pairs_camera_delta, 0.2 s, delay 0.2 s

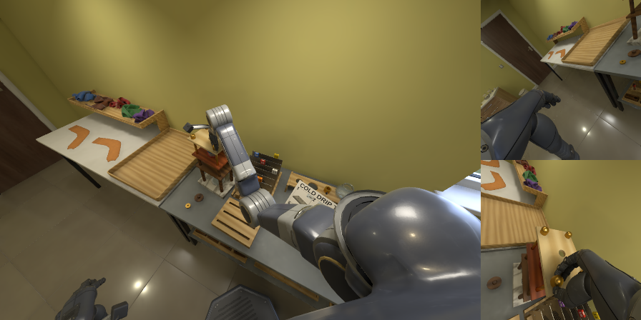R -111 -62 719, -1 70 71, -26 -69 68, 15, tips 14 32 124, 24 62 125, 7 60 125, -10 40 60, -21 40 54. L -381 402 454, -9 62 78, 67 62 -42, 96, tips 15 12 123, 21 -106 124, 4 -106 125, -13 -107 122, -28 -104 102. Base. Head -26 46. Camera 861, 0 -70 -72

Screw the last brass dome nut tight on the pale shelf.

R: position x=-2 y=+0 z=-1 rotation rx=-0.1 ry=+32.4 rz=+32.7 grip=-14 thumb thumb_x=+4 thumb_y=+16 thumb_z=-5 index index_x=-2 index_y=-9 index_z=-3 middle middle_x=+0 middle_y=-5 middle_z=-2 ring ring_x=+0 ring_y=+2 ring_z=-4 little little_x=+0 little_y=+1 little_z=-2 | L: position x=-1 y=+0 z=+0 rotation rx=+0.0 ry=+0.1 rz=+0.0 thumb thumb_x=+0 thumb_y=+0 thumb_z=+0 | base forward=+0 left=+0 turn_left=+0.0
